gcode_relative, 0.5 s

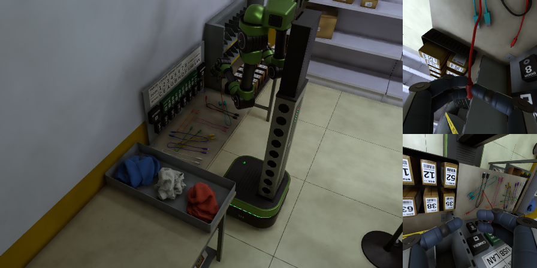R 301 -323 314, 10 47 -88, -24 87 43, 22, tips 0 -20 130, 12 19 130, -12 19 130. L 407 -153 224, 1 -65 -76, 93 28 -23, 4, tips 0 10 127, 12 -11 130, -12 -10 131. Base. Camera -429 1687 1490, 35 -66 -67, -88 -48 1

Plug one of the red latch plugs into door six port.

T1 G91 G1 X0.0 Y0.0 Z0.0 A0.0 B0.0 C0.0 S22.3
T2 G91 G1 X-13.4 Y9.6 Z123.0 A-18.3 B-2.8 C-6.8 S0.0
T2 M100 (thumb) 0.0 4.4 2.8
T2 M100 (index) 0.0 -2.3 1.9
T2 M100 (middle) 0.0 -2.7 1.6
